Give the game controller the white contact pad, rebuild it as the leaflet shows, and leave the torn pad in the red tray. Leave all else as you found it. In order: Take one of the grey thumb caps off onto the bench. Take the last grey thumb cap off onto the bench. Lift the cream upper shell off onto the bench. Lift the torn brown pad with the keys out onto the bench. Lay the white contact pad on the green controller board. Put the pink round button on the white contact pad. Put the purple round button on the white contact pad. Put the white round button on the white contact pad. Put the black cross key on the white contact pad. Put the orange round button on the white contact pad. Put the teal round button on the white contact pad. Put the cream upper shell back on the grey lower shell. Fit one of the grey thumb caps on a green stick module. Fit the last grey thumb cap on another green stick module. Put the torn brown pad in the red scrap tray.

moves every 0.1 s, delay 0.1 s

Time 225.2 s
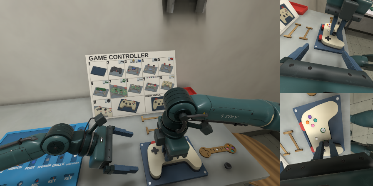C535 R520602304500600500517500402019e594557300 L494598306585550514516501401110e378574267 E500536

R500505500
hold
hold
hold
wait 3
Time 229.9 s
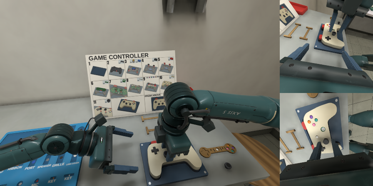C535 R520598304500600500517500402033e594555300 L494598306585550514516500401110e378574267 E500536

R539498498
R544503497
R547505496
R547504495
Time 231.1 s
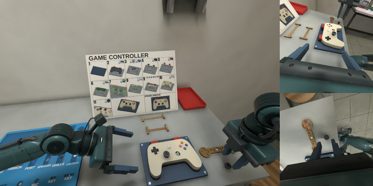C535 R571603300500600500517500402033e630548254 L494598306585550514516500401110e378574267 E500536

R500511500
R499508500
R500504500
hold
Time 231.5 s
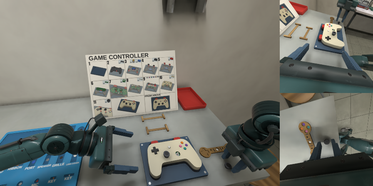C535 R572608300500600500517500402033e630549253 L494598306585550514516500401110e378574267 E500536

hold
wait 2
R500502500
R499504500
R499506499
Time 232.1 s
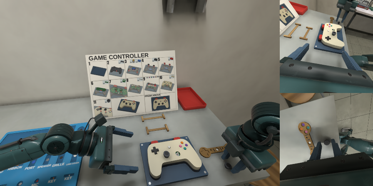C535 R572609300500600500517500402033e630549253 L494598306585550514516500401110e378574267 E500536

R499506499
R499506499
R500505499
hold
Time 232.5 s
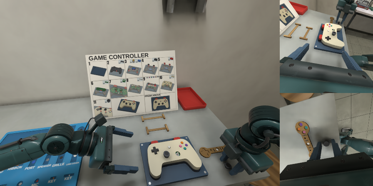C535 R571612300500600500517500402033e630550253 L494598306585550514516500401110e378574267 E500536

hold
hold
R500500500500500500492
hold
R500500500500500500492
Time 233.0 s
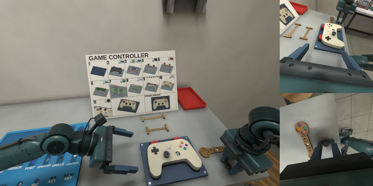C535 R571612300500600500517500402025e630550253 L494598306585550514516500401110e378574267 E500536

R500500500500500500492
R500500500500500500492
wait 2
R500500500500501500492
hold
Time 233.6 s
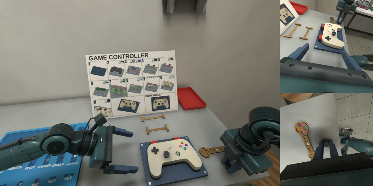C535 R571612300500600500517500402019e630550253 L494598306585550514516500401110e378574267 E500536

hold
R500494501
R499487501e500494502
R496480501
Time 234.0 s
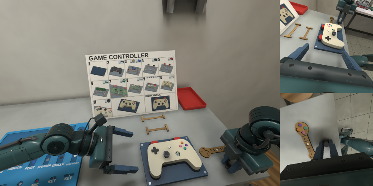C535 R571610300500600500517500401019e630549253 L494598306585550514516500401110e378574267 E500536

R491474501
R482474502
R473477504
R465486505499499500500
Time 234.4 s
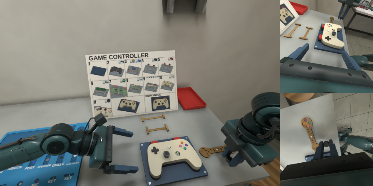C535 R567601300500600500516500401019e629548258 L494598306585550514516500401110e378574267 E500536

R460493506
R457497507
R456498508
R455499507
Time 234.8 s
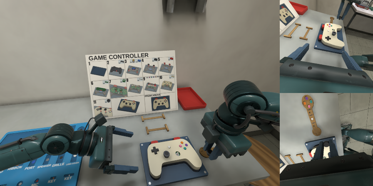C535 R550596303501600499517499402019e620551277 L494598306585550514516500401110e378574267 E500536

R456500505
R465503503
R477506502
R489507501
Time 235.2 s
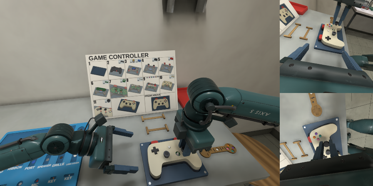C535 R532596305501600499517499402019e605554293 L494598306585550514516500401110e378574267 E500536

R497507500
R501506500
R501504500
R501502500
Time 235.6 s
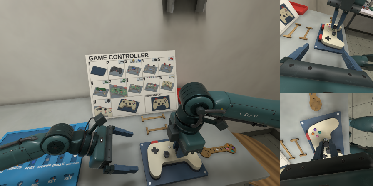C535 R529599306500600500517500401019e603556294 L494598306585550514516500401110e378574267 E500536

hold
hold
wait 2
R501500500
R502500500
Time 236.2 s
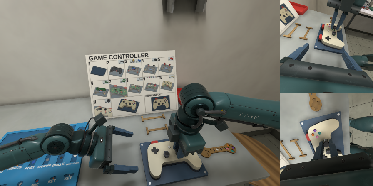C535 R529600306500600500517500402019e603556294 L494598306585550514516500401110e378574267 E500536

R502500501
R502499501
hold
hold
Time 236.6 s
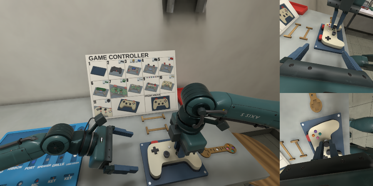C535 R530600306500600500517500402019e604556294 L494598306585550514516500401110e378574267 E500536

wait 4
R499501501
hold
R499500500
hold
hold
hold
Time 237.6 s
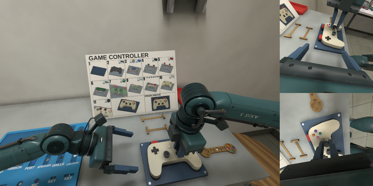C535 R530600306500600500517500402019e603556294 L494598306585550514516500401110e378574267 E500536

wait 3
R500501501
R499502500
R499503500
hold
R500502500
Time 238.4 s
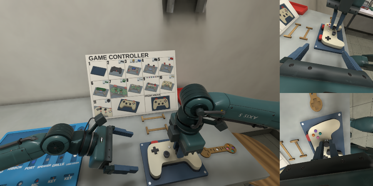C535 R530601306500600500517500402019e603556294 L494598306585550514516500401110e378574267 E500536

R500502500
R500502500
hold
R501501500
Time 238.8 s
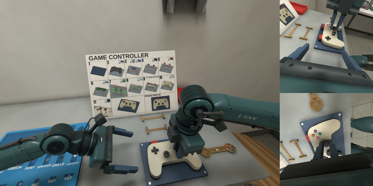C535 R530601306500600500517500402019e603557294 L494598306585550514516500401110e378574267 E500536

R501502500
R500502500
hold
hold
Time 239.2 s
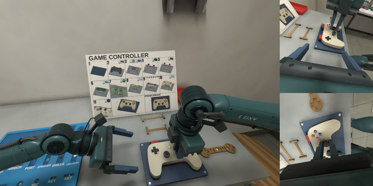C535 R530602306500600500517500402019e603557294 L494598306585550514516500401110e378574267 E500536

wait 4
R500502500
hold
R500503500e501497500
R500504501
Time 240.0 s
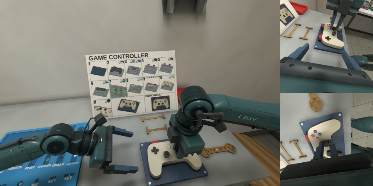C535 R530602306500600500517500402019e603557294 L494598306585550514516501401110e378574267 E500536

R500505501
R500506500
R501506500
hold
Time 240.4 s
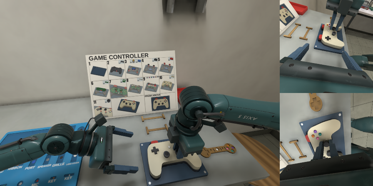C535 R530602306500600500517500402019e603556294 L494598306585550514516501401110e378574267 E500536

hold
hold
hold
hold
hold
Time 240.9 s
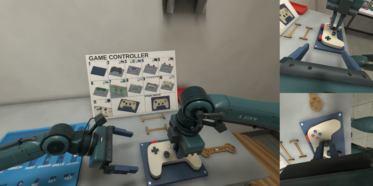C535 R530602306500600500517500402019e604556294 L494598306585550514516501401110e378574267 E500536

hold
hold
hold
hold
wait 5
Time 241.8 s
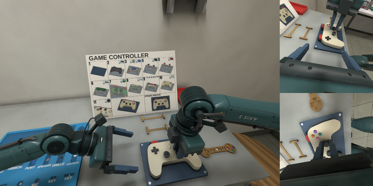C535 R530602306500600500517500402019e604556294 L494598306585550514516501401110e378574267 E500536

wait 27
R500505500
R500504500
R501502500
R501500500
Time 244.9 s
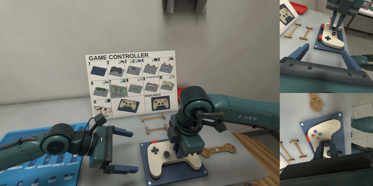C535 R530602306500600500517500402019e603556294 L494598306585550514516500401110e378574267 E500536

R501499500
R501498500
R500497500
R500497500
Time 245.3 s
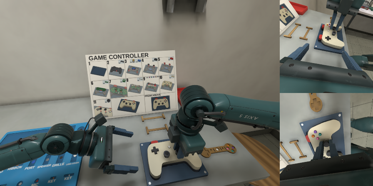C535 R530601306500600500517499402019e604555294 L494598306585550514516500401110e378574267 E500536

hold
hold
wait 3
R500501500
R500502499
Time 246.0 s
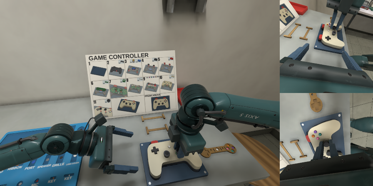C535 R530601306500600500517500402019e604555294 L494598306585550514516500401110e378574267 E500536

R500502499
R500503500
R500504501
R500504501
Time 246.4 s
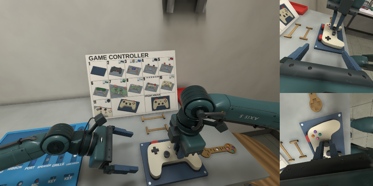C535 R530602306500600500517500402019e604556294 L494598306585550514516500401110e378574267 E500536

R500505501
hold
R501506500
hold
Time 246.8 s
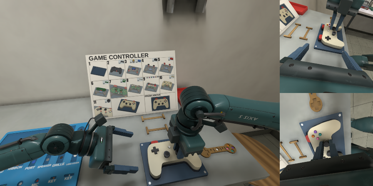C535 R530602306500600500517500402019e604556294 L494598306585550514516501401110e378575267 E500536

hold
hold
hold
R500503500
R500501500499500500515
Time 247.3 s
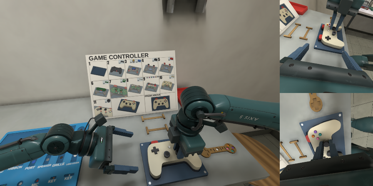C535 R530602306500600500517500402019e604556294 L494598306585550514516501401110e378575267 E500536

R500501500500500500513
R500500500
hold
hold
hold
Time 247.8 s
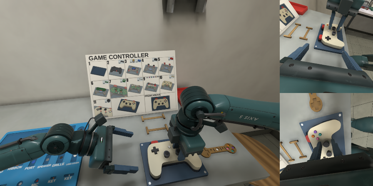C535 R530602306500600500517500402032e604556293 L494598306585550514516500401110e378574267 E500536

R500497500
R500493500
R500490500
R502489500
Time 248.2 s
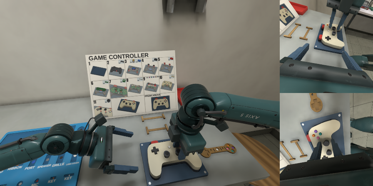C535 R530600306500600500517500402032e604555294 L494598306585550514516500401110e378574267 E500536

R513490502500500498500
R526493506500500495504
R536498509501500492500
R542502511502501489500e517489485
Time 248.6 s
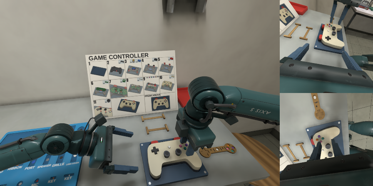C535 R538596308505600500517500402036e607552292 L494598306585550514516500401110e378574267 E500536

R545503511502501488500
R545504510502501487500e517484484
R542507508502501488500
R536510507502501491500
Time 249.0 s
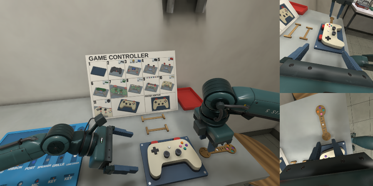C535 R557598313523597503516500401036e614547284 L494598306585550514516500401110e378575267 E500536

R525515504501501495503
R515517502500500498500
R507516501
R502513500
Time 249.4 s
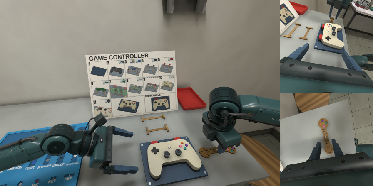C535 R567605314529596504515500401036e619548279 L494598306585550514516500401110e378575267 E500536

R500510500500500500503
R499508500500500500495
hold
hold
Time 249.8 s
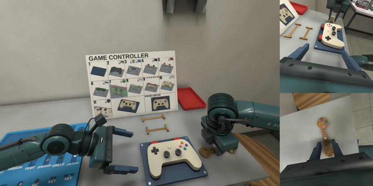C535 R567609314529595504515499401034e619550279 L494598306585550514516500401110e378575267 E500536

R500500500
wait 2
R500502500
R500503500
R500505500
R499506500
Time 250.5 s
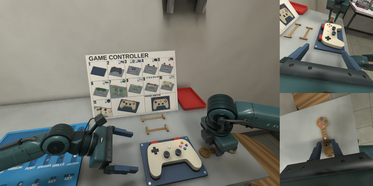C535 R567610314529595504515500401034e619551279 L494598306585550514516500401110e378575267 E500536

R499505500
R500504501
hold
R500501500
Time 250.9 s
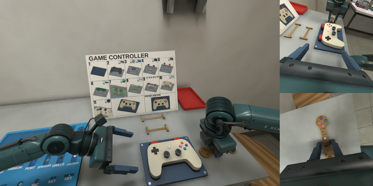C535 R567612314530595504515499401034e618551279 L494598306585550514516500401110e378575267 E500536

hold
hold
R500500500500500500494
hold
hold
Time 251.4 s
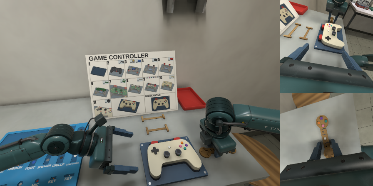C535 R567612314529595504515500401028e618552279 L494598306585550514516500401110e378575267 E500536

R500500500500500500494
hold
R500500500500500500494
hold
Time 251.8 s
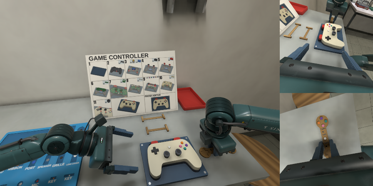C535 R567612314529595504515500401019e618552279 L494598306585550514516500401110e378575267 E500536

R500500500500500500494
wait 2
R500496499 L499499499
R500491500 L497497499
R501484503 L494495499
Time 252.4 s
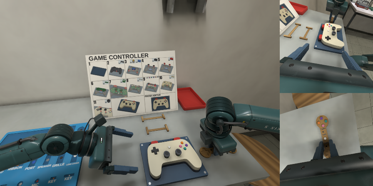C535 R567611314529595504515500401019e618551279 L493598306585550514516500401110e378574267 E500536

R502479506 L492493498
R504480511500496500500e500488501 L490490498
R506484517500491500500 L489488498
R506490520500487500500 L487487499
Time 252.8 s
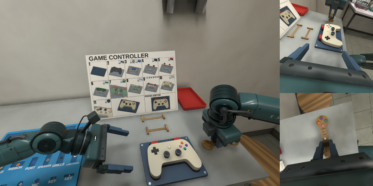C535 R568603318529595506520500402019e619548279 L489594305585550515517501401110e375571265 E500536

R506494521500484500500 L486487499
R506494522501483500500 L486488497
R506494523501483500500 L486488497
R505494523500483500500 L486489498
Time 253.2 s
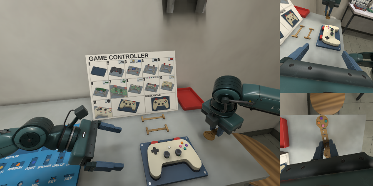C535 R571600328527596513543500410019e619546279 L483589304585550515516501401110e371565260 E500536

R504494522500483499500 L488489499
R503497522500483499500 L490490499
R502500523500483500500 L492492499
R501500523500483500500 L494494499
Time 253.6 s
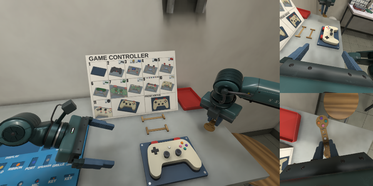C535 R573598338523595519565499424019e618545279 L478584303585550515516501401110e368560255 E500536

R500499522501483500500 L496496499
R500499521501483500500 L498498500
R501500521500483500500
R502500521500483500500
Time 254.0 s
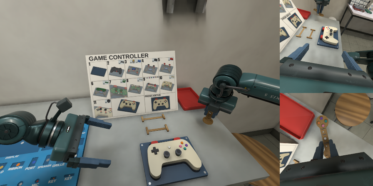C535 R573598347518595524582499443019e617545281 L477583303585550514516500401110e367558253 E500536

R501500521500483500500
R500500521500483500500
R500501521500483500500
R501500521501483500500
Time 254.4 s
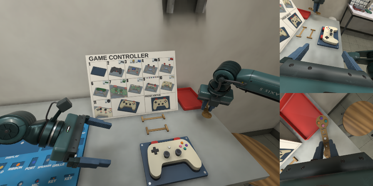C535 R573598357511596527594499466019e616545283 L476583303585550514516500401110e367558253 E500536

R500499523501483500500
R498501528500483500500
R497504534500482500500
R496507538500483500500
